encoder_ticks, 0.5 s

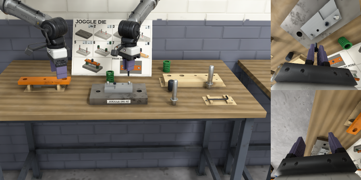R joints -44 34 -29 127 0 -74 123, 55 -224 174, -1 -1 -100, -98 -18 1, 70. L joints -47 14 -40 112 -21 -68 161, -21 88 128, 0 0 -100, -91 -42 1, 12. Torso joints 711. Base. Camera 1181 -300 636, -85 30 -44, 32 95 2
1542,2433,1718,3490,2053,1211,3449,70,1510,2205,1598,3319,1804,1277,3875,12,711,0,0,2048

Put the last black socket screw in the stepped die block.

1542,2433,1718,3488,2053,1213,3449,70,1463,2026,1724,3258,1749,1345,3876,0,712,0,0,2048
